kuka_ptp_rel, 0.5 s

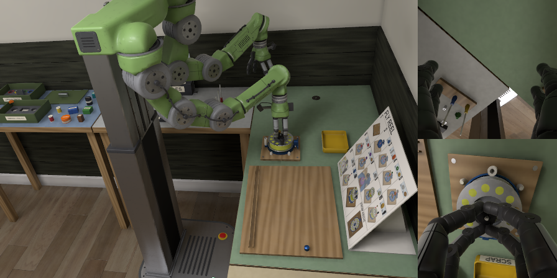R joints -48 26 21 55 125 135 78, 440 168 80, 2 -10 -99, -14 99 -10, 0, tips 18 -10 146, 18 2 143, -18 3 144, -18 -9 146. L joints 49 -26 87 54 115 154 -159, 332 485 179, 0 0 -100, 70 -71 0, 126, tips 18 74 147, 18 -74 147, -18 -74 147, -18 74 147. Torso joints 750. Base. Camera 538 -1178 1041, -24 78 -58, 97 21 -12

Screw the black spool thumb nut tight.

R: PTP_REL {A1 -0.06, A2 2.47, A3 -6.77, A4 5.78, A5 -2.16, A6 2.64, A7 55.31}
R: SET_thumb({thumb_x 0.0, thumb_y 21.4, thumb_z -13.3})
R: SET_index({index_x 0.0, index_y -30.3, index_z -20.4})
R: SET_middle({middle_x 0.0, middle_y -30.5, middle_z -20.7})
R: SET_ring({ring_x 0.0, ring_y 30.0, ring_z -21.3})
L: PTP_REL {A1 -0.02, A2 -0.49, A3 0.33, A4 0.29, A5 -0.09, A6 0.10, A7 -0.07}
